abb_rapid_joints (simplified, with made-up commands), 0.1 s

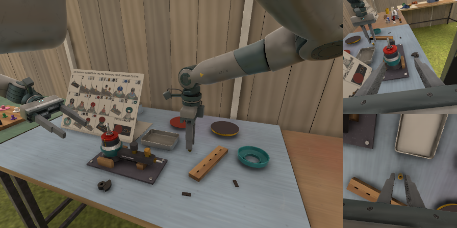R joints 58 43 -101 109 -125 69 -19, 458 -212 35, 0 0 -100, 100 9 0, 26. L joints 9 68 -67 119 132 -28 71, 271 157 130, 0 -92 -40, -100 0 1, 78. Torso joints 937. Base. Camera -105 -379 431, 83 36 -42, 39 -92 -2
T_ROB_R: MoveAbsJ [58.5,42.5,-101.1,109.4,-124.8,69.2,-19.2], v10, fine, tool0;
T_ROB_R: g_MoveTo 26.4;
T_ROB_L: MoveAbsJ [9.3,67.7,-66.7,118.8,131.5,-27.5,70.8], v10, fine, tool0;
T_ROB_L: g_MoveTo 77.6;
Set_torso [937.4];
Set_base [0.0,0.0,0.0];

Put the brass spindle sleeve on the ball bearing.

T_ROB_R: MoveAbsJ [57.8,42.0,-101.2,108.2,-125.2,68.5,-19.5], v50, fine, tool0;
